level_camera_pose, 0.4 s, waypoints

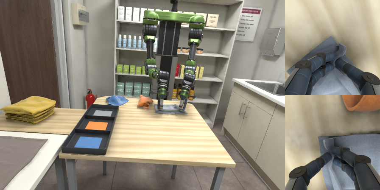R 169 500 1130, 0 100 1, 0 -1 100, 0, tips 0 -11 146, 12 6 147, -12 6 147. L 332 502 1144, 0 100 0, -49 0 -87, 0, tips 0 13 144, 12 -3 146, -12 -2 146. Base. Camera 534, 3 34 94, 100 -8 0
R542625533500600501500499600000t500500500i500500500m500500500 L583626536500600500451500413000t500500500i500500500m500500500 B500500500

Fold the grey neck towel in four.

R542627532t500528484i500478488m500478488 L584627536t500477488i500518490m500518490
